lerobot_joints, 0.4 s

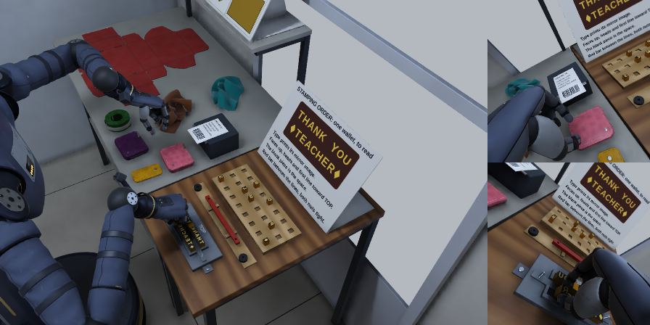R joints 35 58 -47 138 30 -80 58, 450 -195 51, 12 2 -99, 98 13 12, 3, tips 15 33 124, 17 58 126, 7 45 62, -10 42 56, -22 42 51. L joints 74 42 -68 129 50 -92 90, 483 92 142, 3 -24 -97, -99 -13 0, 11, tips 15 -28 124, 15 -65 125, 6 -44 74, -10 -40 66, -22 -39 59. Torso joints 630. Camera 346 -934 1061, 26 63 -73, 92 -38 0
{"right_j1.pos": 34.7, "right_j2.pos": 58.2, "right_j3.pos": -47.1, "right_j4.pos": 138.1, "right_j5.pos": 29.6, "right_j6.pos": -79.7, "right_j7.pos": 57.7, "right_grip.pos": 4, "right_thumb_x.pos": 15.3, "right_thumb_y.pos": 33.0, "right_thumb_z.pos": 124.3, "right_index_x.pos": 16.5, "right_index_y.pos": 57.8, "right_index_z.pos": 125.7, "right_middle_x.pos": 6.8, "right_middle_y.pos": 45.1, "right_middle_z.pos": 62.5, "right_ring_x.pos": -10.4, "right_ring_y.pos": 42.2, "right_ring_z.pos": 56.0, "right_little_x.pos": -22.2, "right_little_y.pos": 41.7, "right_little_z.pos": 50.7, "left_j1.pos": 73.7, "left_j2.pos": 42.4, "left_j3.pos": -68.3, "left_j4.pos": 128.7, "left_j5.pos": 49.8, "left_j6.pos": -92.1, "left_j7.pos": 89.8, "left_grip.pos": 11, "left_thumb_x.pos": 14.7, "left_thumb_y.pos": -28.3, "left_thumb_z.pos": 124.3, "left_index_x.pos": 15.3, "left_index_y.pos": -64.8, "left_index_z.pos": 125.0, "left_middle_x.pos": 6.2, "left_middle_y.pos": -43.7, "left_middle_z.pos": 74.4, "left_ring_x.pos": -9.9, "left_ring_y.pos": -40.3, "left_ring_z.pos": 66.0, "left_little_x.pos": -21.6, "left_little_y.pos": -39.0, "left_little_z.pos": 59.5, "t1.pos": 630.1}

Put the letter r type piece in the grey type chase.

{"right_j1.pos": 35.0, "right_j2.pos": 57.3, "right_j3.pos": -47.5, "right_j4.pos": 137.5, "right_j5.pos": 29.6, "right_j6.pos": -81.8, "right_j7.pos": 58.3, "right_grip.pos": 0, "right_thumb_x.pos": 16.9, "right_thumb_y.pos": 45.2, "right_thumb_z.pos": 120.5, "right_index_x.pos": 18.1, "right_index_y.pos": 45.1, "right_index_z.pos": 121.0, "right_middle_x.pos": 6.8, "right_middle_y.pos": 45.0, "right_middle_z.pos": 62.3, "right_ring_x.pos": -10.6, "right_ring_y.pos": 42.4, "right_ring_z.pos": 55.8, "right_little_x.pos": -21.6, "right_little_y.pos": 41.8, "right_little_z.pos": 51.4, "left_j1.pos": 73.8, "left_j2.pos": 42.4, "left_j3.pos": -68.3, "left_j4.pos": 128.7, "left_j5.pos": 49.8, "left_j6.pos": -92.1, "left_j7.pos": 89.8, "left_grip.pos": 12, "left_thumb_x.pos": 14.8, "left_thumb_y.pos": -28.1, "left_thumb_z.pos": 124.3, "left_index_x.pos": 15.1, "left_index_y.pos": -65.3, "left_index_z.pos": 125.1, "left_middle_x.pos": 6.1, "left_middle_y.pos": -43.6, "left_middle_z.pos": 74.4, "left_ring_x.pos": -9.9, "left_ring_y.pos": -40.4, "left_ring_z.pos": 66.0, "left_little_x.pos": -21.4, "left_little_y.pos": -39.0, "left_little_z.pos": 59.5, "t1.pos": 630.2}
